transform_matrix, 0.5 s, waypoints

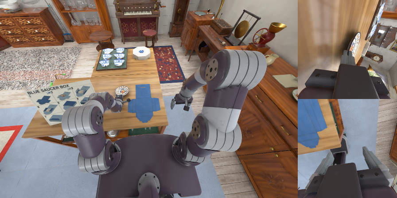R 336 -242 190, 0 0 -100, 0 -100 0, 94. L 576 211 26, 87 1 -49, 49 0 87, 3. Base. Camera 13 -6 796, 55 -4 -83, -8 -100 0
right matrix: 1.000 0.000 -0.002 0.336 0.000 -1.000 0.001 -0.242 -0.002 -0.001 -1.000 0.190; gripper: 0.094
left matrix: -0.007 0.495 0.869 0.576 1.000 0.004 0.005 0.211 -0.001 0.869 -0.495 0.026; gripper: 0.003
base: 0.000 0.000 0.000

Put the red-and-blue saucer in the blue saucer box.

left matrix: -0.007 0.501 0.866 0.575 1.000 0.003 0.006 0.211 0.000 0.866 -0.501 0.032; gripper: 0.000
